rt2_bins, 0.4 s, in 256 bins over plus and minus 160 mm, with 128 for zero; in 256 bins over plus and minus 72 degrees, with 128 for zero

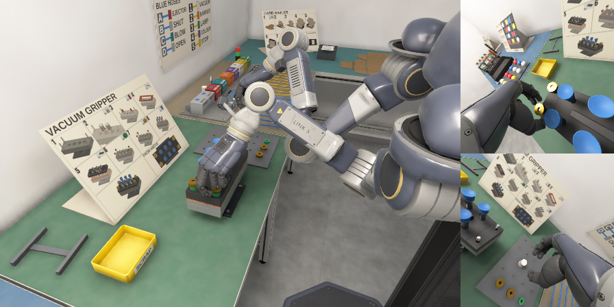R 490 -248 993, 1 0 -100, 98 21 1, 32, tips 15 23 124, 24 70 125, 7 70 126, -10 40 66, -21 39 60. L 453 92 938, 0 0 -100, -48 -88 0, 35, tips 15 -21 124, 24 -72 126, 6 -72 125, -10 -40 64, -21 -40 57. Base. Camera 210 572 1411, 32 -75 -57, -92 -40 0

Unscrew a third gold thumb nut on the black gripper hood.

0 128 128 128 128 128 128 169 128 128 128 128 128 128 128 128 128 128 128 128 128 128 128 127 128 128 127 128 55 160 128 128 128 128 128 128 128 128 128 128 128 129 128 128 130 128 128 128
